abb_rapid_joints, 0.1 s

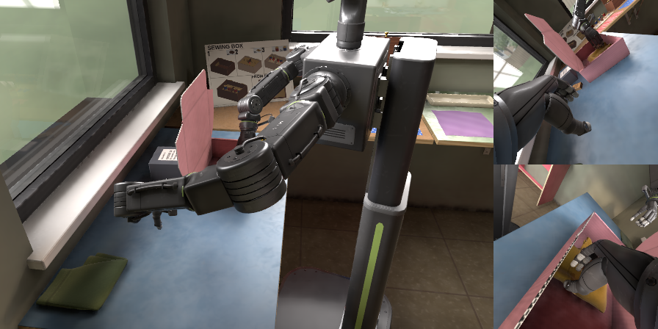R joints 67 45 -100 113 90 -44 -47, 350 -59 42, 0 0 -100, -27 96 0, 27, tips 12 20 104, 18 59 106, 3 59 105, -11 59 103, -23 60 91. L joints 59 91 -84 97 145 -54 -94, 396 391 134, 8 -22 -97, -37 90 -23, 52, tips 13 -7 105, 18 -71 106, 3 -72 105, -11 -72 102, -23 -74 92. Torso joints 726. Base. Camera -118 1001 753, 35 -78 -52, -91 -41 -1
T_ROB_R: MoveAbsJ [66.5,44.8,-100.2,113.3,90.2,-43.9,-46.6], vmax, fine, tool0;
T_ROB_R: g_MoveTo 26.6;
T_ROB_R: Set_thumb [12.4,19.6,104.5];
T_ROB_R: Set_index [17.5,59.0,105.6];
T_ROB_R: Set_middle [3.1,58.5,105.1];
T_ROB_R: Set_ring [-10.6,59.0,102.7];
T_ROB_R: Set_little [-22.9,60.1,91.4];
T_ROB_L: MoveAbsJ [59.3,91.3,-84.2,96.5,145.4,-53.8,-93.5], vmax, fine, tool0;
T_ROB_L: g_MoveTo 51.6;
T_ROB_L: Set_thumb [12.6,-7.5,104.6];
T_ROB_L: Set_index [17.9,-71.3,105.6];
T_ROB_L: Set_middle [3.3,-71.9,105.1];
T_ROB_L: Set_ring [-10.6,-72.2,102.1];
T_ROB_L: Set_little [-22.7,-73.6,92.0];
Set_torso [726.4];
Set_base [0.0,0.0,0.0];

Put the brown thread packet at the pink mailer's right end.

T_ROB_R: MoveAbsJ [68.4,45.8,-99.1,115.4,91.0,-45.5,-44.7], vmax, fine, tool0;
T_ROB_R: g_MoveTo 25.9;
T_ROB_R: Set_thumb [12.4,19.8,104.5];
T_ROB_R: Set_index [17.7,59.1,105.3];
T_ROB_R: Set_middle [3.2,59.3,105.1];
T_ROB_R: Set_ring [-10.6,59.1,102.6];
T_ROB_R: Set_little [-23.0,60.2,91.4];
T_ROB_L: MoveAbsJ [60.8,80.6,-82.5,92.5,137.8,-56.1,-89.5], vmax, fine, tool0;
T_ROB_L: g_MoveTo 52.1;
T_ROB_L: Set_thumb [12.8,-7.4,104.6];
T_ROB_L: Set_index [17.9,-70.9,105.6];
T_ROB_L: Set_middle [3.6,-71.5,105.0];
T_ROB_L: Set_ring [-10.6,-72.1,102.0];
T_ROB_L: Set_little [-22.8,-73.6,92.1];
Set_base [0.1,-0.1,0.0];
